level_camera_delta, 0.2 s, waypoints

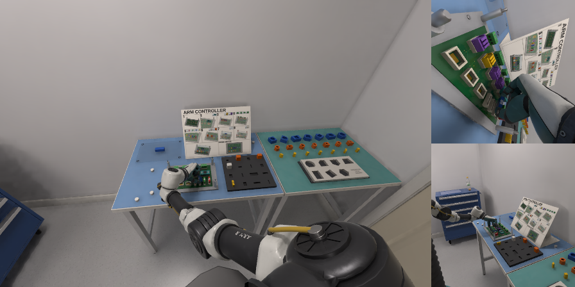R -82 718 552, 60 79 9, -10 -4 99, 12, tips 15 27 124, 16 65 125, 6 44 64, -10 41 57, -21 40 52. Base. Head -36 40. Camera 761, 1 65 76, 100 -1 0

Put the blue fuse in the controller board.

R498494499500500500488t501509497i501491498m500501498r500500500l500501499 B500500500
